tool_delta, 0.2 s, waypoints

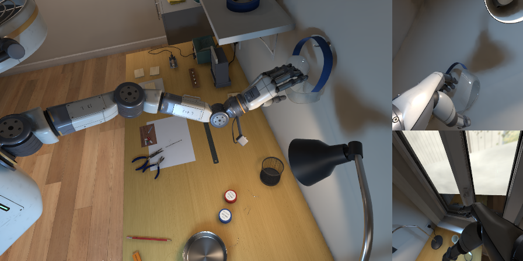R -332 192 -39, 73 63 27, 27 10 -96, 96, tips 15 -12 123, 21 106 124, 4 106 125, -13 107 122, -28 104 102. L 217 497 516, 90 23 37, -32 93 18, 82, tips 15 2 124, 20 -100 125, 5 -91 126, -12 -90 122, -29 -93 108. Camera 934, -9 78 61, 99 12 0

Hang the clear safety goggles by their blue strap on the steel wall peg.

R500500500 L500500500500500500508t500504500i500501500m499492500r500491499l500495498
